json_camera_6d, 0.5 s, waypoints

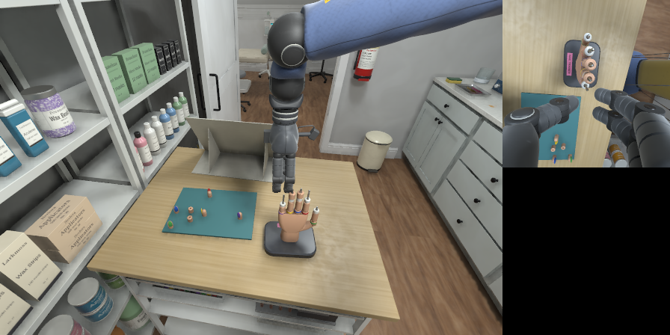R 83 40 646, 2 85 52, -5 52 -85, 21, tips 0 -22 176, 15 21 178, -15 21 178. Camera 1568, 0 -79 -61
{"arm": {"position": [0.083, 0.040, 0.646], "rotation": [0.999, 0.006, -0.051, -0.047, 0.523, -0.851], "gripper": 0.021, "thumb": [0.000, -0.022, 0.176], "index": [0.015, 0.021, 0.178], "middle": [-0.015, 0.021, 0.178]}}

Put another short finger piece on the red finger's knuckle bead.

{"arm": {"position": [-0.098, 0.060, 0.717], "rotation": [0.916, -0.258, 0.308, 0.399, 0.494, -0.773], "gripper": 0.021, "thumb": [0.000, -0.023, 0.176], "index": [0.015, 0.022, 0.178], "middle": [-0.015, 0.021, 0.178]}}
